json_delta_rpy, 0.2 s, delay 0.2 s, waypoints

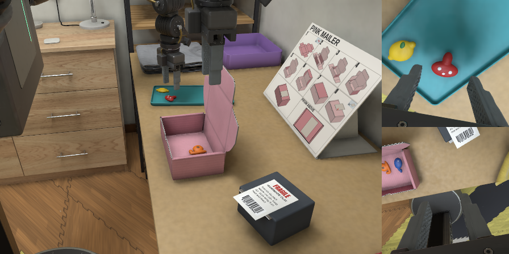R 480 -209 341, 0 0 -100, -2 -100 0, 38. L 509 363 68, 0 0 -100, 37 -93 0, 60. Base. Camera 306 -772 585, 20 83 -52, 97 -24 0

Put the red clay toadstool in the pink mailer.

{"right": {"position": {"x": 0.6, "y": -0.2, "z": -1.0}}, "left": {"position": {"x": -7.5, "y": -4.9, "z": -46.1}, "rotation": {"roll": -0.1, "pitch": -0.1, "yaw": 3.5}}, "base": {"forward": 0.4, "left": 0.0, "turn_left": 0.0}}
